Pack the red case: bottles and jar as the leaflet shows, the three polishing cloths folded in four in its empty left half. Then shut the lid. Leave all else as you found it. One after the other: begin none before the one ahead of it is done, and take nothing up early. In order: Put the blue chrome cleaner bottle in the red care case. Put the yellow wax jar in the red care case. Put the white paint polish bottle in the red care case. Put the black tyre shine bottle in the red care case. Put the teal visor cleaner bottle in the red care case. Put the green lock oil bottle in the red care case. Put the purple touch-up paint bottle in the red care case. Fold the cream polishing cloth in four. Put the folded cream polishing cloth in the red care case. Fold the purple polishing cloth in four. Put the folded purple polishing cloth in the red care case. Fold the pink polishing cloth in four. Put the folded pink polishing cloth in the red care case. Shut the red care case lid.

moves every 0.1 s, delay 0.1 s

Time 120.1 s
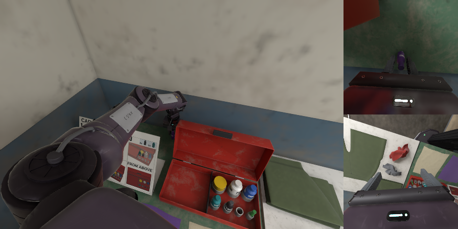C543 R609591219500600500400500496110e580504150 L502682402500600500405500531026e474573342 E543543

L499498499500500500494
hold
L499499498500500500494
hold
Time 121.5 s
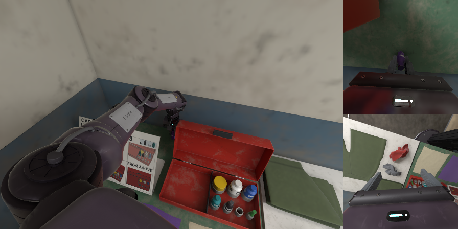C543 R609591219500600500400500496110e580504150 L501682401500600499405500531020e474573342 E543543

L494477502e486479507
L485466505
L479458505
L480453503
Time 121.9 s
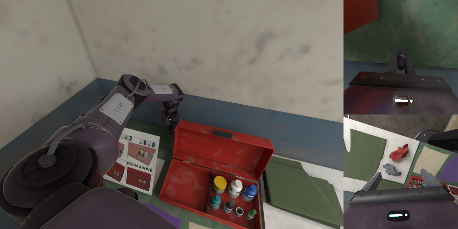C543 R609590219500600500400500496110e580504150 L499673403500600501405500531020e467564345 E543543

L484452500
L488451497
L492451493500500500500
L495452487500502500500e479475496
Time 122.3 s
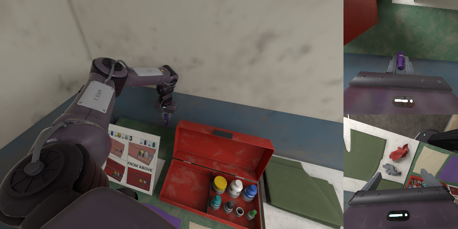C543 R609590219500600500400500496110e580504150 L491649404500600501405500531020e454552346 E543543

L498454481500506500500
L501456475500509501500
L503458471499511501500
L505459469499512500500
